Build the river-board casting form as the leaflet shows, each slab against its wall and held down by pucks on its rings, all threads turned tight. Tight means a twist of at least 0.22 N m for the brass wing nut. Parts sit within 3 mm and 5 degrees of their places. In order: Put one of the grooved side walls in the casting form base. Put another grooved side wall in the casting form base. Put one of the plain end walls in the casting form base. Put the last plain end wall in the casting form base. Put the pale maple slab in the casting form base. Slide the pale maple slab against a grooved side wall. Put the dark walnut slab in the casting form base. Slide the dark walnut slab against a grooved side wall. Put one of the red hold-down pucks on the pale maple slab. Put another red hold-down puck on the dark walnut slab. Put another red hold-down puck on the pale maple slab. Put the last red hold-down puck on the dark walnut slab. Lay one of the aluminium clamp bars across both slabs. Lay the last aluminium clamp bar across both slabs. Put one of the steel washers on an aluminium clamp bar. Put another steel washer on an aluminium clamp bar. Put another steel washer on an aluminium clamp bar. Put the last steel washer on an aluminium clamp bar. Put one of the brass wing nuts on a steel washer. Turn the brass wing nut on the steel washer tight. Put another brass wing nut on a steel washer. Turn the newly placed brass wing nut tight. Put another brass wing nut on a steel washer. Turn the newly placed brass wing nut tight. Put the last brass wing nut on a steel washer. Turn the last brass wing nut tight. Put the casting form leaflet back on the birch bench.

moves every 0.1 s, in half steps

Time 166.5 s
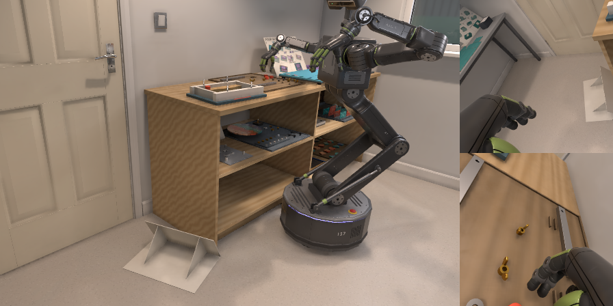C521 R568588874499600501410500456038t515521624i524573625m506574625r490540566l479539559e652552852 L596546607500600500599500512096t515512623i521394624m504394625r487393622l472396602e691522601

R498516498
R498532498
R498534500
R498526500500502500500
R498522500
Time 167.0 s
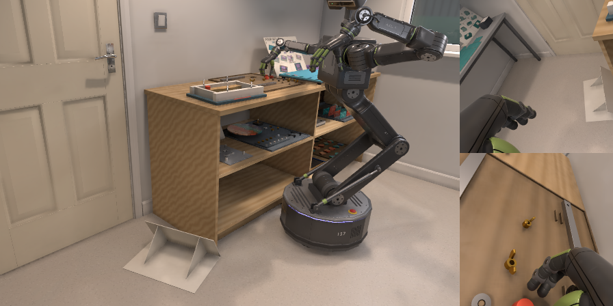C521 R568596874500600501410500456038t515521624i524573625m506574625r490540566l479539559e653553852 L596546607500600500599500512096t515512623i521394624m504394625r487393622l472396602e691522601

R498520498
R500518498
R498514498
R498506500
hold
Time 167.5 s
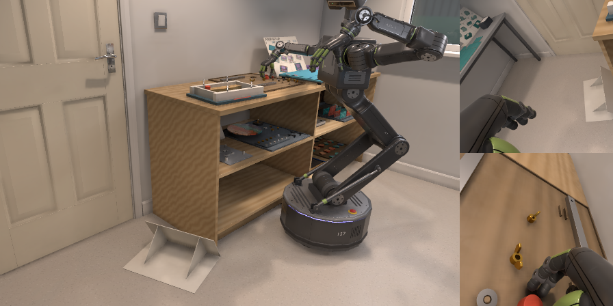C521 R568599874500600501410500456038t515521624i524573625m506574625r490540566l479539559e653554851 L596546607500600500599500512096t515512623i521394624m504394625r487393622l472396602e691522601

R498498498
hold
Rt500506500i500495500m500495500
hold
Rm500495500
Rt500505500i500495500m500495500
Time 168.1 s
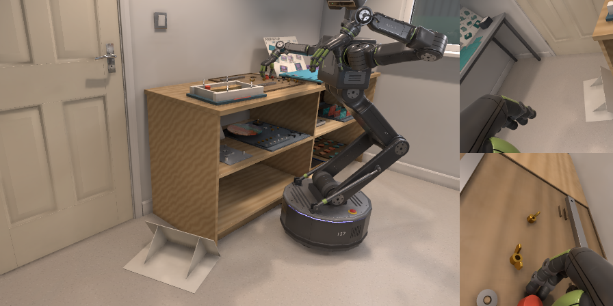C521 R568599874500600501410500456028t515526624i524568625m506569625r490540566l479539559e653554851 L596546607500600500599500512096t515512623i521394624m504394625r487393622l472396602e691522601

Rt500504500i500495500m500495500
Rt500504500m500495500
Rt500501500i500499500m500499500
R498500500t500507498i499498499m500497498r500501499
Rt501514496i499495498m500494497r500500497l500500498
Rt502518494i499492497m499491496
Ri499492498r500500497l501500497
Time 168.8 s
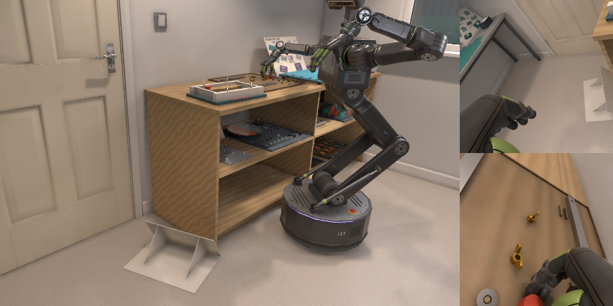C521 R568600874500600501410500456021t515529624i524565625m507566625r490540564l479539558e653554851 L596546607500600500599500512096t515512623i521394624m504394625r487393622l472396602e691522601

Rr500500497
Rt501516495m500491497l501501498
Rr500500497l500500498
hold
Rr500501498l501498499
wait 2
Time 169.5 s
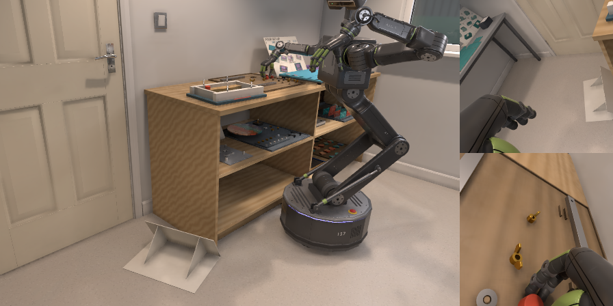C521 R568600874499600501410500456020t515530624i524565625m506566625r490540559l479538554e653554851 L596546607500600500599500512096t515512623i521394624m504394625r487393622l472396602e691522601

Rr500500499
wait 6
R498488498
R498476498
R496460496
R493450487
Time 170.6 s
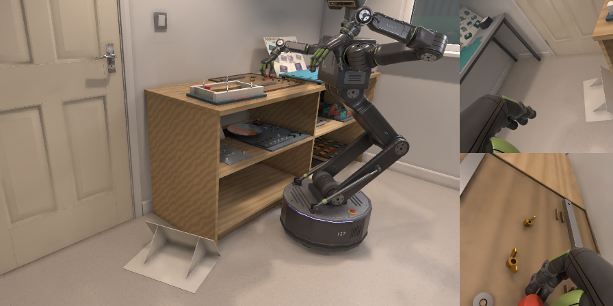C521 R568595874499600501410500456020t515530624i524565625m506566625r490540559l479538554e653553852 L596546607500600500599500512096t515512623i521394624m504394625r487393622l472396602e691522601

R481456456500496498500e494498501
R468472426e494500501
R459480411500496500500e490496503
R458484407500494500500e483494504
R456486405500494500500
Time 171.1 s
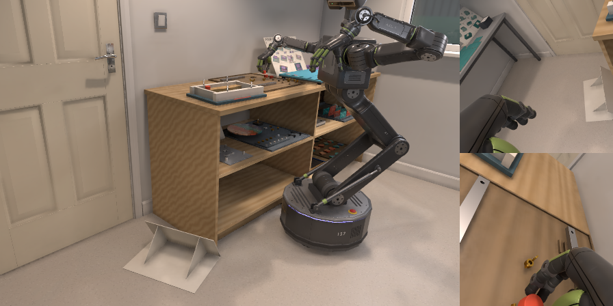C521 R559587855500600501412500453020t515530624i524565625m506566625r490540559l479538554e650552852 L596546607500600500599500512096t515512623i521394624m504394625r487393622l472396602e691522601

R458488405498496500500
R458488405498496500500
R458488407500496500500
R458486407500496502500
R458486405500496502500
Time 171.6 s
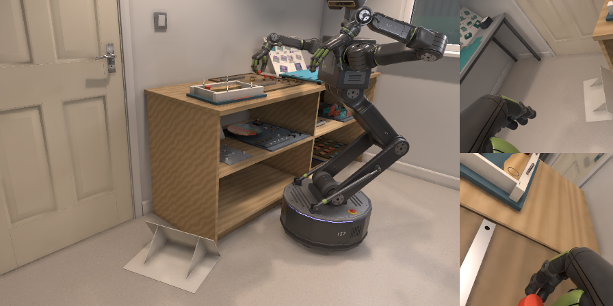C521 R548584829500600501414500449020t515530624i524565625m506566625r490540559l479538554e640547854 L596546607500600500599500512096t515512623i521394624m504394625r487393622l472396602e691522601

R458488405498496500500
R456490407498496500500
R456490407500496500500
R456488407500496500500
R458490407500496500500
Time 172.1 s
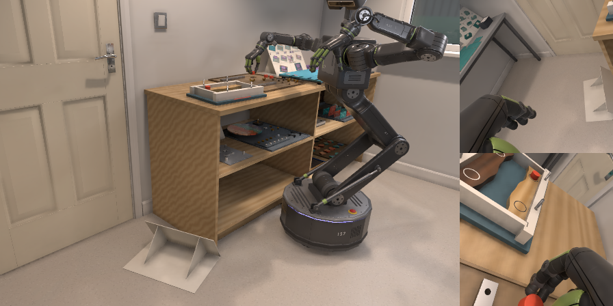C521 R536580803500600500416500446020t515530624i524565625m506566625r490540559l479538554e621540853 L596546607500600500599500512096t515512623i521394624m504394625r487393622l472396602e691522601

R458492405500496502500
R458492405e419470471
R458492407500498500500e417466465
R458490409500496500500e416468457
R458494407e421474453
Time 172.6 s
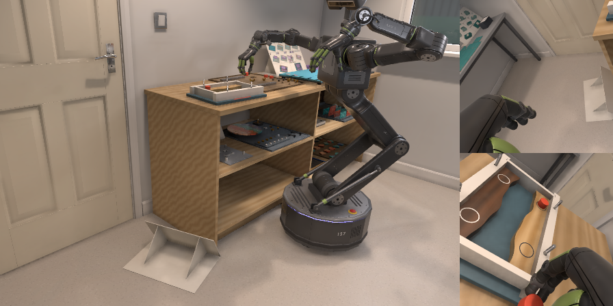C521 R525578777500600500418500443020t515530624i524565625m506566625r490540559l479538554e598532844 L596546606500600500599500513096t515512623i521394624m504394625r487393622l472396602e691522601

R458494407498496502500e425474448
R458496407e426482442
R458494407500496502500e429486436
R460496407500496500500e433484430
R460498407500496500500e438486425
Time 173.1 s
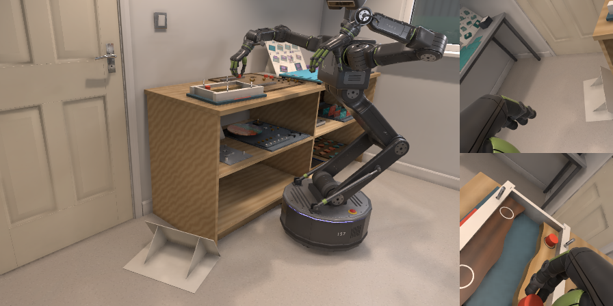C521 R513577750500600500420500440020t515530624i524565625m506566625r490540559l479538554e577526827 L596547606500600500599500512096t515512623i521394624m504394625r487393622l472396602e691522601

R458498409500496502500e442492421
R458498409500496502500e449494418
R460498409498496502500
R460500409498496502500
R460502409500494502500
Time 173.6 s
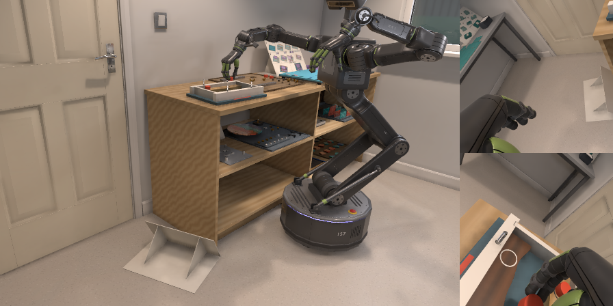C521 R502578724500600499422500437020t515530624i524565625m506566625r490540559l479538554e563526803 L596547606500600500599500513096t515512623i521394624m504394625r487393622l472396602e691522601

R461502413500494502500
R466504422500496502500e477508411
R474512443e485508430
R484520466500498502500
R493520487
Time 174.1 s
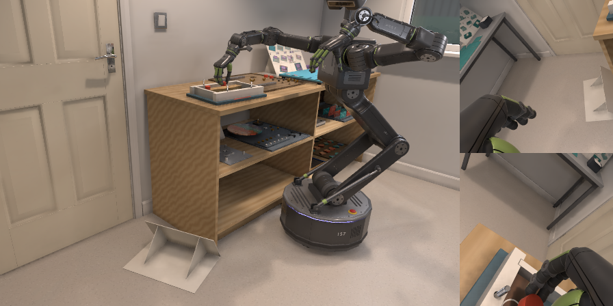C521 R494581705500600500425500434020t515530624i524565625m506566625r490540559l479538554e558529782 L596547606500600500599500513096t515512623i521394624m504394625r487393622l472396602e691522601

R498516498
R500510502
hold
hold
hold
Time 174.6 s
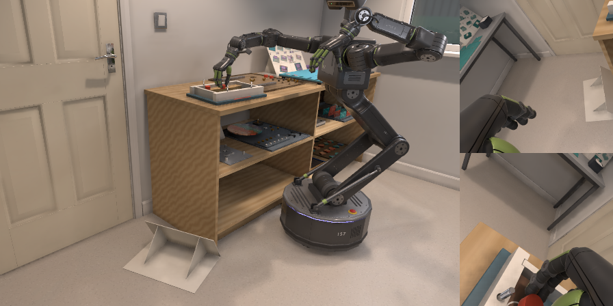C521 R493584705500600500425500434020t515530624i524565625m506566625r490540559l479538554e558531782 L596547606500600500599500512096t515512623i521394624m504394625r487393622l472396602e691522601

hold
hold
R502498504
R503496506
hold
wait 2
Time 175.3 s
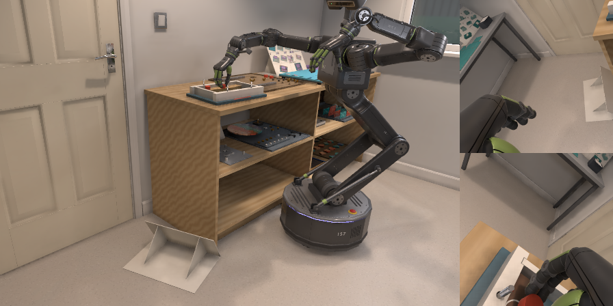C521 R493583705499600500425499434020t515530624i524565625m506566625r490540559l479538554e558531782 L596547606500600500599500512096t515512623i521394624m504394625r487393622l472396602e691522601

R502510500
R504522498
R504524498
R502520500
R502518502
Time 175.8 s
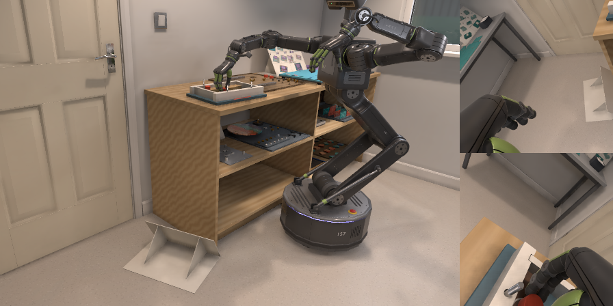C521 R494588705500600500425500434020t515530624i524565625m506566625r490540559l479538554e557533782 L596547606500600500599500512096t515512623i521394624m504394625r487393622l472396602e691522601

R502514502
hold
R500500502
hold
R502500502
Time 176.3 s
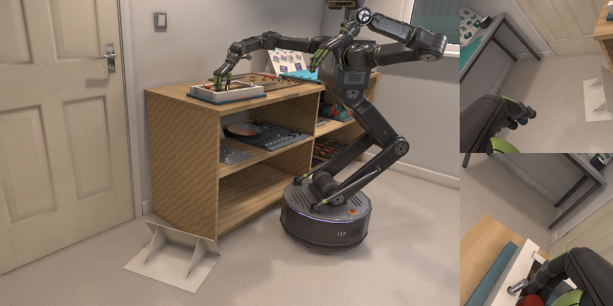C521 R494590705499600500425499434020t515530624i524565625m506566625r490540559l479538554e557534782 L596547606500600500599500512096t515512623i521394624m504394625r487393622l472396602e691522601

Rt501512497i499494499m500493498
Rt500504499i500498499m500498499
Rt500499500i500501500m500501500
Rt500497500i500503500m500503500
Rt500495500i500505500m500505500
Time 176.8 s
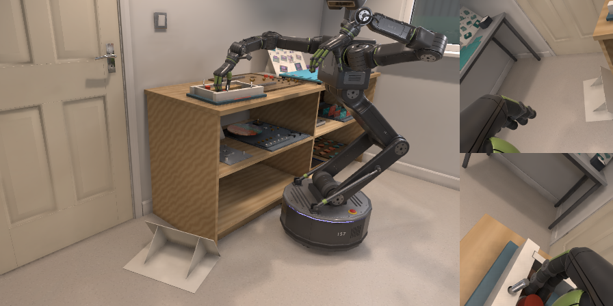C521 R494591705499600500425499434024t515528624i524566625m506567625r490540559l479538554e557534782 L596547606500600500599500512096t515512623i521394624m504394625r487393622l472396602e691522601

Rt500493500i500507500m500507500r500500503l500500503
Ri500505500m500504500r500500504
Rt500497500
Rr500500502
Rr500500502l500500501
hold
Rr500500502
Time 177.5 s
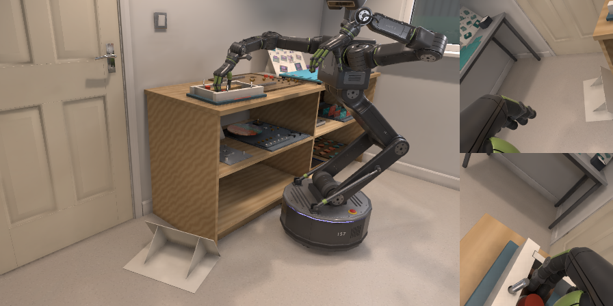C521 R494591705499600500425500434036t515521624i524572625m506573625r490540564l479538558e557534782 L596547606500600500599500512096t515512623i521394624m504394625r487393622l472396602e691522601

Rr500500502l500501501
R502492502t500499500i500501500m500501500
R502472502
R502448504l500501501
R506434515e507460513
R515430530
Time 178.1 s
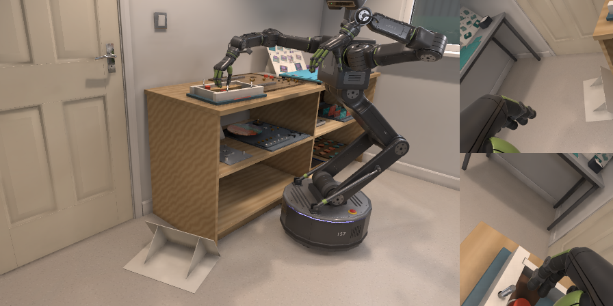C521 R494582706499600500425499434038t515521624i524573625m506574625r490540566l478539559e558529784 L596547606500600500599500512096t515512623i521394624m504394625r487393622l472396602e691522601

R528452557502502500500
R539480585502504500500
R544494597502506502500
R547498600502506502500
R548498598504506502500e544488591
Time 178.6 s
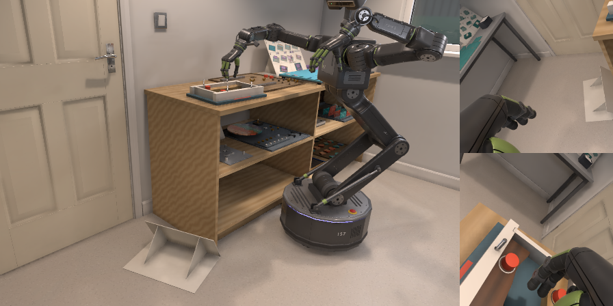C521 R504575727497600501423499437038t515520624i524573625m506574625r490540566l478539559e565524807 L596547606500600500599500512096t515512623i521394624m504394625r487393622l472396602e691522601

R548498598504506500500e549492586
R548498598504504500500e555500584
R547500600504506500500e561506583
R546502600504506500500e566512580
R546502600504506500500e570516574
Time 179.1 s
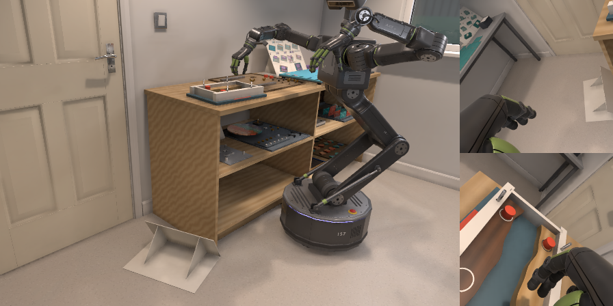C521 R517575754495600505419499441038t515520624i524573625m506574625r490540566l478539559e581525830 L596546606500600500599500512096t515512623i521394624m504394625r487393622l472396602e691522601

R546502600504506500500e575518569
R546502598504508502500
R548502596504508502500
R546502596504506500500
R544502597504506500500
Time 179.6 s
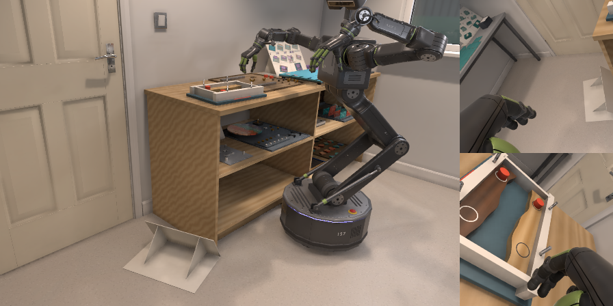C521 R530576781493599508415499447038t515520624i524573625m506574625r490540566l478539559e604532847 L596546606500600500599500512096t515512623i521394624m504394625r487393622l472396602e691522601

R546504596504508500500
R546504596504508500500
R544504595504508500500
R544506595504508500500
R544506595504508500500e588546506
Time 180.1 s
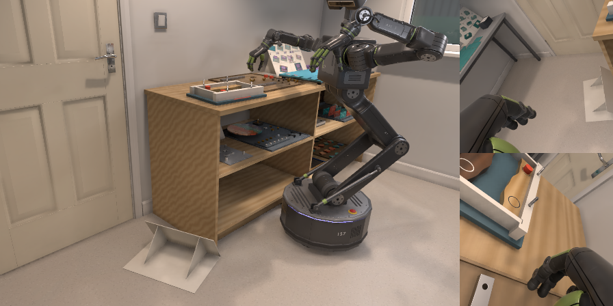C521 R543577808492599512412499453038t515520624i524573625m506574625r490540566l478539559e629543854 L596546606500600500599500512096t515512623i521394624m504394625r487393622l472396602e691522601

R544506595504508500500
R544508595504508500500
R542508595504508500500
R542508595504508500500e562532487
R542508595506508501500e554534484
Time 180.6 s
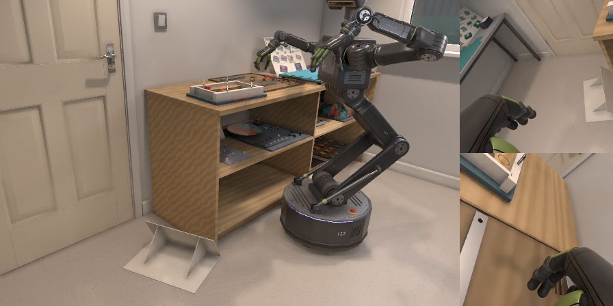C521 R555579835492598516408499460038t515520624i524573625m506574625r490540566l478539559e650554852 L596546607500600500599500512096t515512623i521394624m504394625r487393622l472396602e691522601

R542508595506508501500e548528483
R542508595504508500500e542520484
R544510597504508500500e534518486
R542508597504506500500e530514487
R540508595504506500500e525510489
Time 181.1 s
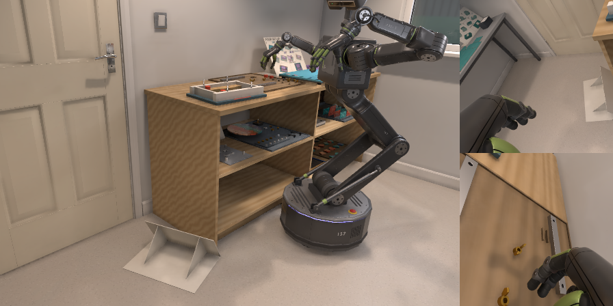C521 R568582862492598520406499467038t515520624i524573625m506574625r490540566l478539559e661560848 L596546607500600500599500513096t515512623i521394624m504394625r487393622l472396602e691522601

R538508591504508500500e517508492
R537510585504506500500e511504495
R529512568504504500500e506504497
R521516549504504498500e504504496
R511518527
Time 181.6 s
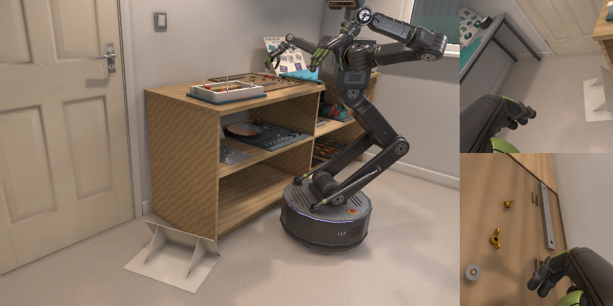C521 R577585883493597523404500472038t515520624i524573625m506574625r490540566l478539559e664561846 L596546607500600500599500512096t515512623i521394624m504394625r487393622l472396602e690522601

R503516510
R498510500
hold
hold
hold
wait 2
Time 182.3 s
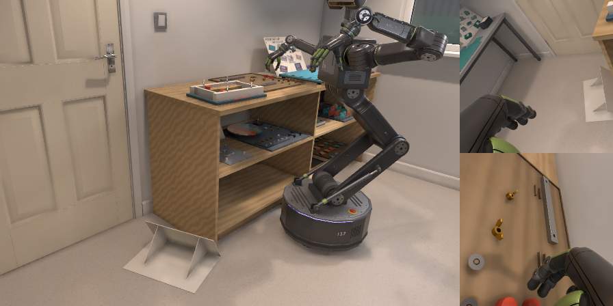C521 R578588884493597524404500472038t515520624i524573625m506574625r490540566l478539559e664562846 L596546607500600500599500512096t515512623i521394624m504394625r487393622l472396602e691522601

R496500496
hold
hold
R496516498
R496532498500500502500
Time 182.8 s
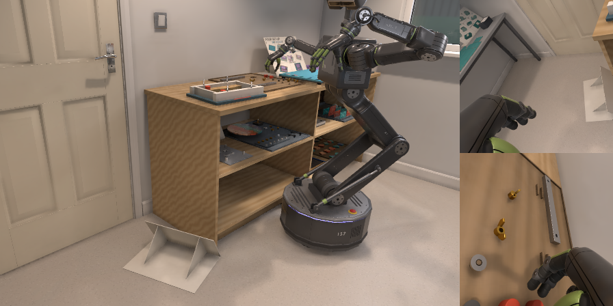C521 R578590884493597524404500472038t515520624i524573625m506574625r490540566l478539559e664562846 L596546607500600500599500512096t515512623i521394624m504394625r487393622l472396602e691522601

R498532498
R498526498
R498522498
R498520500
R498518500
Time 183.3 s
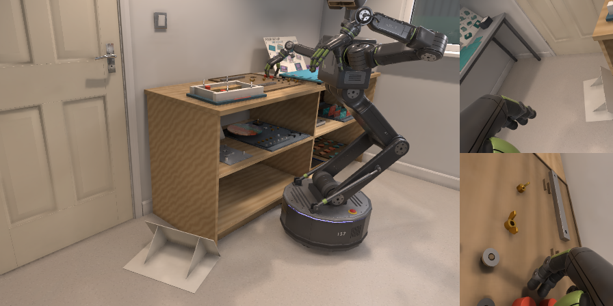C521 R577598884492597524404499472038t515520624i524573625m506574625r490540566l478539559e666564845 L596546607500600500599500513096t515512623i521394624m504394625r487393622l472396602e691522601

R498514500
R500508500
hold
R498498498
hold
Rt500505500i500495500m500495500
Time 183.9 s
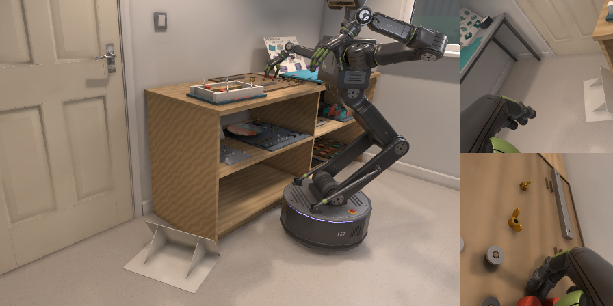C521 R577599883492597524404499472038t515521624i524573625m506574625r490540566l478539559e666565844 L596546607500600500599500512096t515512623i521394624m504394625r487393622l472396602e691522601

hold
Ri500495500m500495500
Rt500504500i500495500m500495500
Rt500503500i500495500m500495500
Rt500503500i500495500m500495500
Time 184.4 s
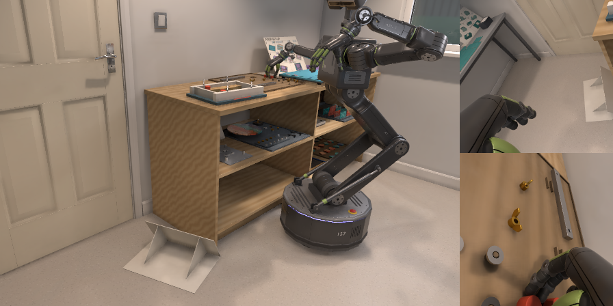C521 R577599883492597524404499472024t515526624i524565625m506566626r490540566l478539559e666565844 L596546607500600500599500512096t515512623i521394624m504394625r487393622l472396602e691522601

Rt500499500i500495500m500499500
Rt500501500i500499500m500499500
Rt500508498i499498499m500496498r500500499l501500499
Rt501516496i499495498m500493497r500500497l501500497
Rt501516496i499494498m500493497
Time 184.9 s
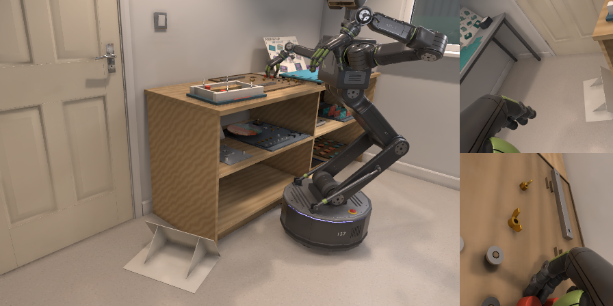C521 R577599883492597524404499472021t515528624i524564625m506564625r490540564l479539558e666565844 L596546607500600500599500512096t515512623i521394624m504394625r487393622l472396602e691522601

Ri499493498m500492497r500500497
Rt501515496r500500497l500500498
Rl500500498
Ri499493498r500500497l500501498
Rl502499499
hold
Rl501498500
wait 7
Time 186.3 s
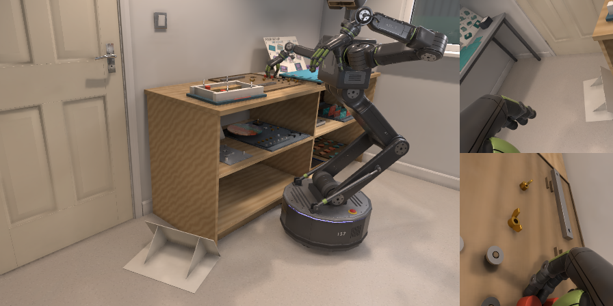C521 R577599883492597524404499472021t515528624i524563625m507564625r491540559l480538554e666565844 L596546607500600500599500512096t515512623i521394624m504394625r487393622l472396602e691522601

R498488500e498504500
R498476498e498500502
R495458493e495492506
R490448483
R473458455500496498500
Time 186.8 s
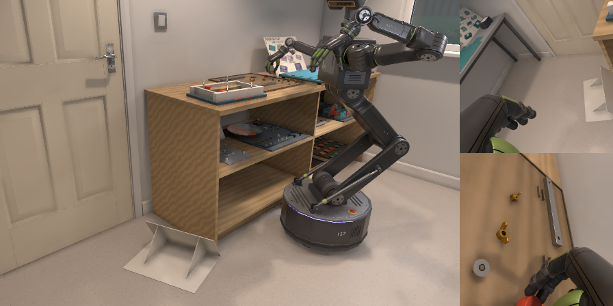C521 R576590881492597524404499472021t515528624i524563625m507564625r491540559l480538554e665563845 L596546607500600500599500513096t515512623i521394624m504394625r487393622l472396602e690522601

R456476427500492498500
R447484410500490500500e483494508
R446486406500490500500e477494510
R446488408500490500500e470488513
R446488408498492500500e466486514
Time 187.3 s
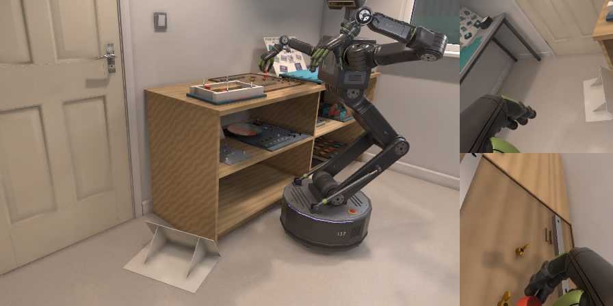C521 R562586856491597523407500463021t515528624i524563625m507564625r491540559l480538554e659560848 L596546607500600500599500512096t515512623i521394624m504394625r487393622l472396602e690522601

R446488408498492500500
R446486408500490500500
R448486408500490500500
R448488408500490502500
R446488408500490502500
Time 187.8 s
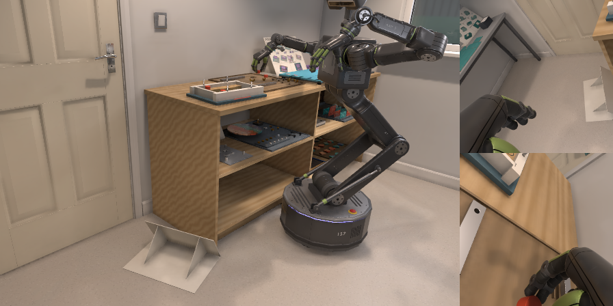C521 R548583833489597522410500456021t515528624i524563625m507564625r491540559l480538554e645552853 L596546607500600500599500512096t515512623i521394624m504394625r487393622l472396602e691522601

R446488408498490500500
R446490408500490500500
R446490408500490500500
R446490408500492500500
R446490408498492500500
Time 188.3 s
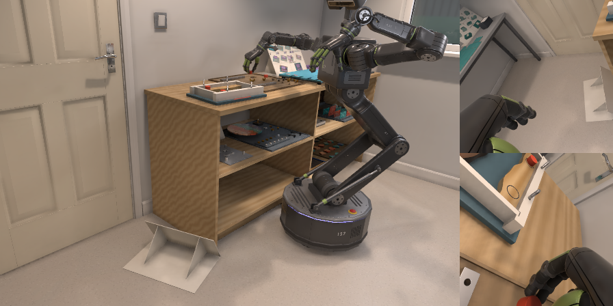C521 R532580805487597521415500447021t515528624i524563625m507564625r491540559l480538554e621540853 L596546607500600500599500512096t515512623i521394624m504394625r487393622l472396602e691522601

R448492408498492502500e410454472
R448492408500490502500
R445492410500490502500
R448496408500490500500
R448496408500492500500
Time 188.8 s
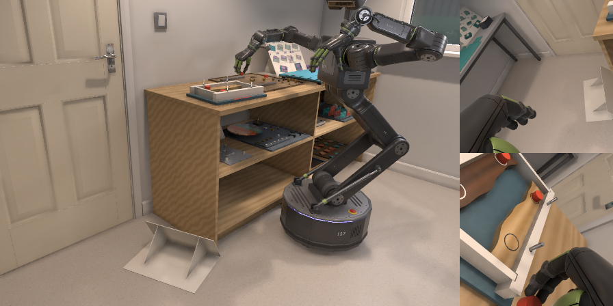C521 R517578779485597519420500440021t515528624i524563625m507564625r491540559l480538554e596528843 L596546606500600500599500513096t515512623i521394624m504394625r487393622l472396602e691522601

R447496410500492500500
R449498412498490502500
R453500418498492502500e438482439
R464510440500494500500
R478518461500496502500
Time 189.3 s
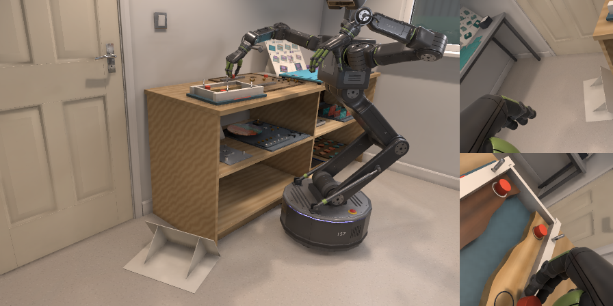C521 R505580758484597518425500434021t515528624i524563625m507564625r491540559l480538554e578523826 L596547606500600500599500512096t515512623i521394624m504394625r487393622l472396602e691522601

R490522483
R496518498
R500510502500498500500
R502504502
hold
hold
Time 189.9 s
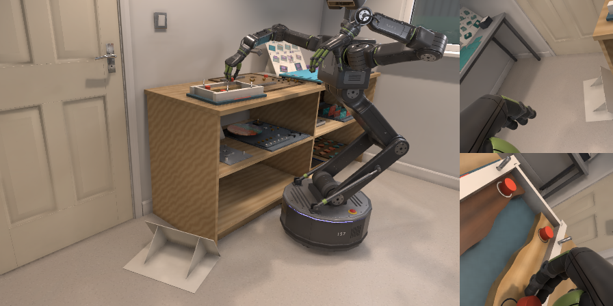C521 R504584756484597518425500434021t515528624i524563625m507564625r491540559l480538554e575525824 L596547606500600500599500512096t515512623i521394624m504394625r487393622l472396602e691522601

hold
hold
R502498504
hold
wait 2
R502510500
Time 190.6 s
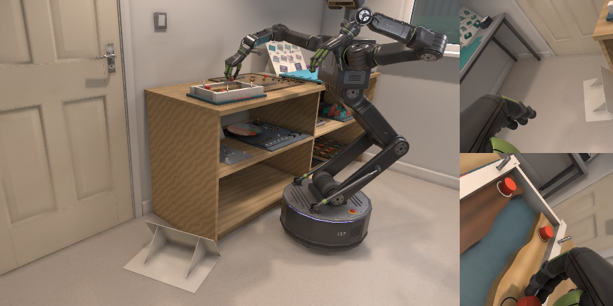C521 R505583756484597518425500434021t515528624i524563625m507564625r491540559l480538554e576525824 L596547606500600500599500512096t515512623i521394624m504394625r487393622l472396602e691522601

R502520498498500500500
R500524498
R500520500
R500518502
R500514502
